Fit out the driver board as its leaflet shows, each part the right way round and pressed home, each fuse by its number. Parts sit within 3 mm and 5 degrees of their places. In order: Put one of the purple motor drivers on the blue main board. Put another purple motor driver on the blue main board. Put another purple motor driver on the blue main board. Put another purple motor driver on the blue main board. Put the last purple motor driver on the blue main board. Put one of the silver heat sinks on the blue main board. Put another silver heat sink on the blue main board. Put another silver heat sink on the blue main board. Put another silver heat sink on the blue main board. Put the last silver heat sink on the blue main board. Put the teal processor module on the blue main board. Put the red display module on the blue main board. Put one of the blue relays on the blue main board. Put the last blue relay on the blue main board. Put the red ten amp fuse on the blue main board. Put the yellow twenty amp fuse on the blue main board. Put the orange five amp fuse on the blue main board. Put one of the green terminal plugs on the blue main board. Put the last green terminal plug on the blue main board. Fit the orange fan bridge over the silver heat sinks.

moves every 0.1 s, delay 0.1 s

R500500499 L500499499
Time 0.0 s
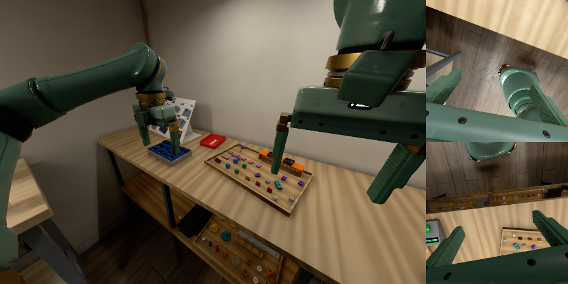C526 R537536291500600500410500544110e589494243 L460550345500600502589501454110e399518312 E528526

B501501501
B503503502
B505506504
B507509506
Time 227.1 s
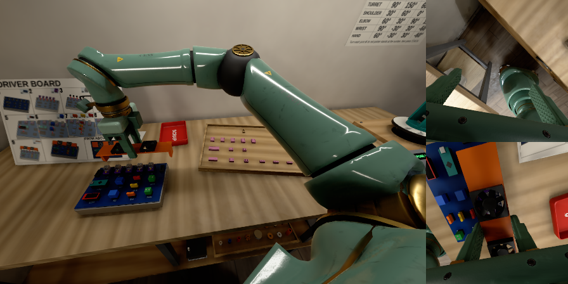C540 R435577329501600500488500599043e508519328 L377545243498600500578501562110e381514174 E462540

R482518491
R492512496
R498506499
hold
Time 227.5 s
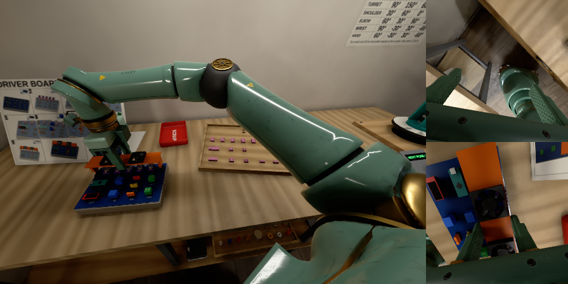C540 R430582326501600500487500599043e504523326 L377545243498600500578501562110e381514174 E462540

R500500499
R500499499
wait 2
R501500500
R501502499500499500500
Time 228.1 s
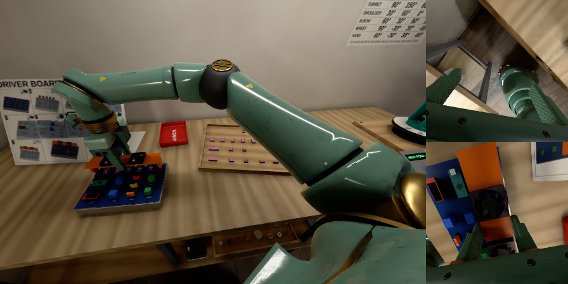C540 R430582326501600500487500599043e503523326 L377545243498600500578501562110e381514174 E462540

R500504499
R500506499
R501505499
R501503500
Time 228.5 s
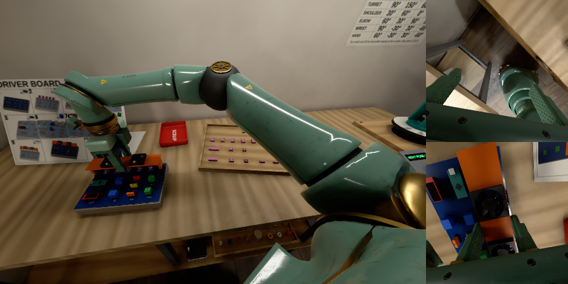C540 R430584326501600500487500599043e503524326 L377545243498600500578501562110e381514174 E462540

R500502500
hold
hold
R500502500
R500504500
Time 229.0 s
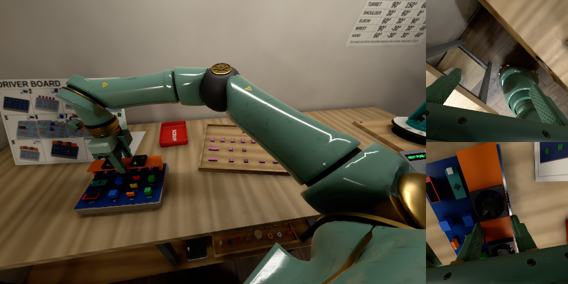C540 R430585326501600500487500599043e503525327 L377545243498600500578501562110e381514174 E462540

R500504500
R500505500
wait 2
R500502500
R500500500
R500498500
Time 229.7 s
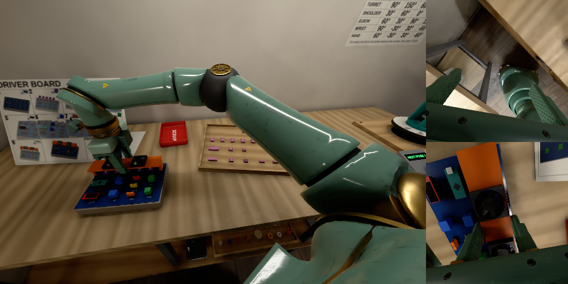C540 R430586326501600500487500599043e503525327 L377545243498600500578501562110e381514174 E462540

hold
R500497500
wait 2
R500500500
R500503500
R500505500
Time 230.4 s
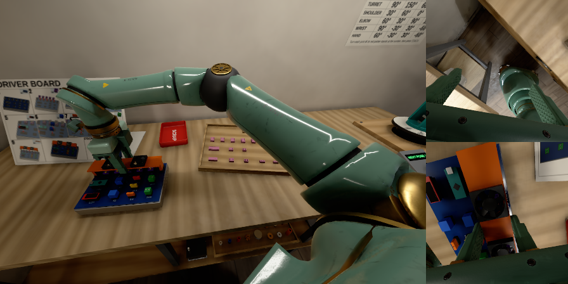C540 R430586326501600500487500599043e503525327 L377545243498600500578501562110e381514174 E462540

R500507500
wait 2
R500503500
R500500500
R500498500
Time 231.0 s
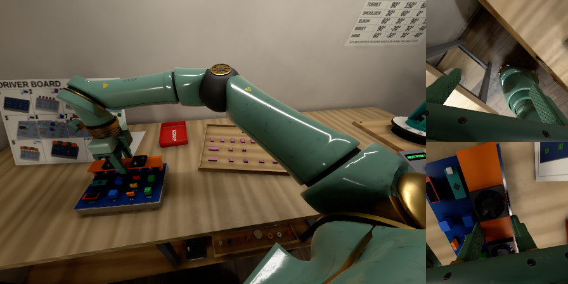C540 R430586326501600500487500599043e503525327 L377545243498600500578501562110e381514174 E462540

R500497500
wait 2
R500497500500500500514
R500497500500500500507
hold
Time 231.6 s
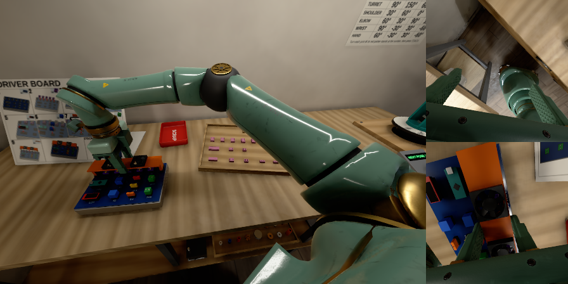C540 R430586326501600500487500599045e504525327 L377545243498600500578501562110e381514174 E462540

hold
hold
hold
hold
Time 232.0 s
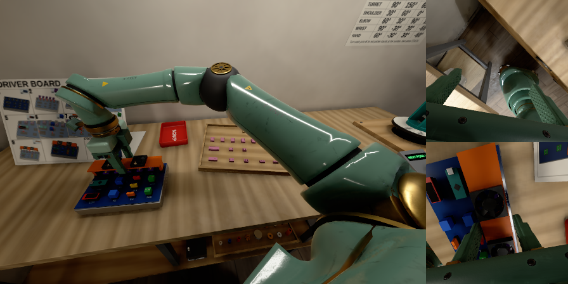C540 R430585326501600500487500599050e503524326 L377545243498600500578501562110e381514174 E462540

hold
R500498499
R501495499
R501489499
R501483500
R500483500
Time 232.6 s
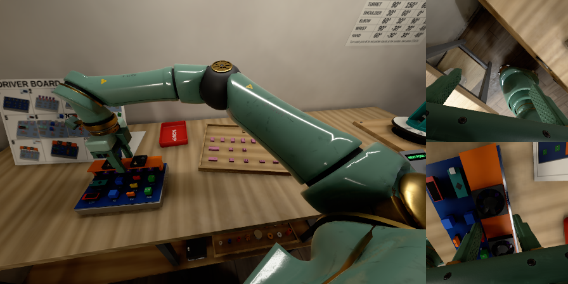C540 R430583326501600500487500599050e504523326 L377545243498600500578501562110e381514174 E462540

R500490499
R501497499500500500504
hold
hold
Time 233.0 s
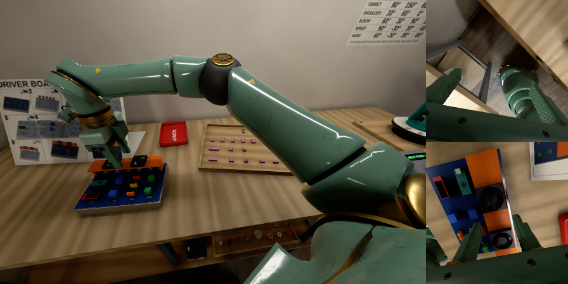C540 R430578326501600500487500599054e504520326 L377545243498600500578501562110e381514174 E462540

R500499500
hold
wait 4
R501496499
R501490499
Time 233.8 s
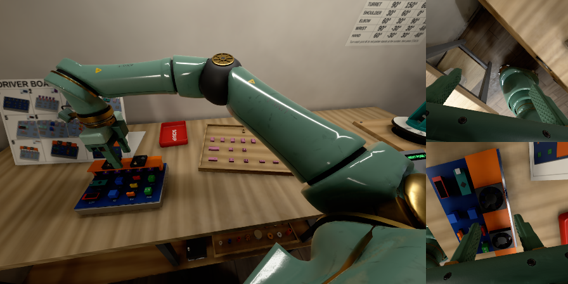C540 R430578326501600500487500599054e504520326 L377545243498600500578501562110e381514174 E462540

R501478499
R502468497
R507462491
R513462482
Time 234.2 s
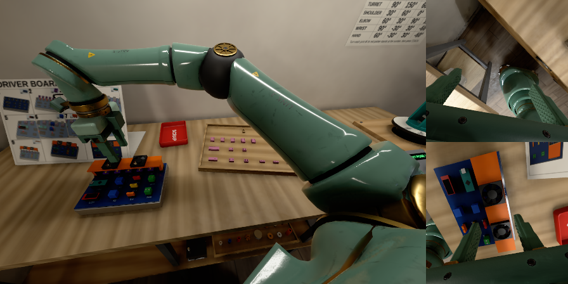C540 R431569326500600500487500599054e504515324 L377545243498600500578501562110e381514174 E462540

R521470472
R527481463500500500526
R528490462
R524497467
